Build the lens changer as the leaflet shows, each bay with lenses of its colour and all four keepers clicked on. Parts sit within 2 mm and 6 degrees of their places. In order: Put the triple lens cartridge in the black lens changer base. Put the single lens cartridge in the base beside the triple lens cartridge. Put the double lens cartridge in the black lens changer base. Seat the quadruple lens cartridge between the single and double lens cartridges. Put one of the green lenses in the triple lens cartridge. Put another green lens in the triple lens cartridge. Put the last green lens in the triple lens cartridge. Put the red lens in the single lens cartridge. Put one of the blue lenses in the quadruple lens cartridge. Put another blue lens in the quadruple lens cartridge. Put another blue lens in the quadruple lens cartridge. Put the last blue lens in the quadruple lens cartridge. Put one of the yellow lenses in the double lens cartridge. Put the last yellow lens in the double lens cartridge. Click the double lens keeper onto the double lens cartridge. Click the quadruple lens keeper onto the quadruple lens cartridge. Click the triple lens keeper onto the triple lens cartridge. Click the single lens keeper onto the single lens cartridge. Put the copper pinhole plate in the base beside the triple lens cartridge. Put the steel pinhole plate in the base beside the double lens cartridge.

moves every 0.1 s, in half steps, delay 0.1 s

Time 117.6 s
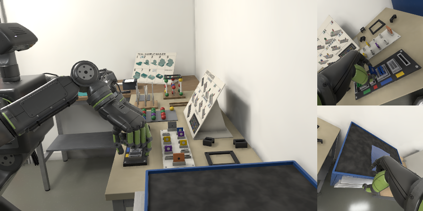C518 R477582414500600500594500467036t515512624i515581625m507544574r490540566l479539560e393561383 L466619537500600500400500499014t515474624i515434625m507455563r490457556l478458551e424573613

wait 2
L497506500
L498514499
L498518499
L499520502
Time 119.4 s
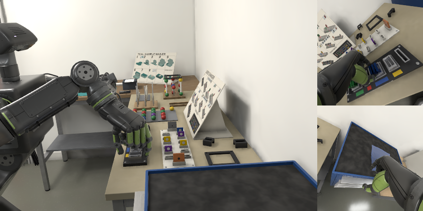C518 R477582414500600500594500467036t515512624i515581625m507544574r490540566l479539560e393561383 L466630536501600500400501499014t515475624i515435625m507455563r490457556l478458551e424580612

Lt500502500i500497500
Lt500503500i500495501
Lt500506500i500491501m500501503r500501502l500501501
L499500502i500491500m500501506r500504504l501503503
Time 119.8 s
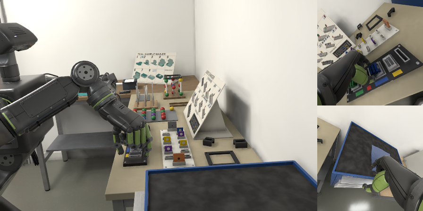C518 R477582414500600500594500467036t515512624i515581625m507544574r490540566l479539560e393561383 L466630536501600500400501499020t515479625i515433625m507456563r490457556l478458551e424580612

L499482502i500490500m500500506r500501505l501503504
L502458504t500500499i500496500m500500506r500501503l501501505e502470504
L521444519t500499500i499500500m500500505r500499504l500500503e496466512
L545448537i500502500m500500504r500500504l500500502e489472517
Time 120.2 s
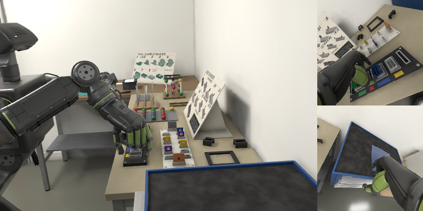C518 R477582414500600500594500467036t515512624i515581625m507544574r490540566l479539560e393561383 L468623538500600500400500499026t515481624i515424625m507456572r490459561l479460556e424576613

L564468551i500502500l500500502
L575490557r500500502
L579498561m500500501r500500502l500500502
L579500561r500501501
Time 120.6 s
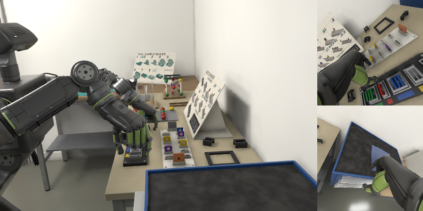C518 R477582414500600500594500467036t515512624i515581625m507544574r490540566l479539560e393561383 L484620549499600500400499499025t515481625i515426625m507456574r490459565l478461558e421574617

L578500559r500501501
L578500559l501500501e502498497
L578500559e507496490
L578500559e512500484
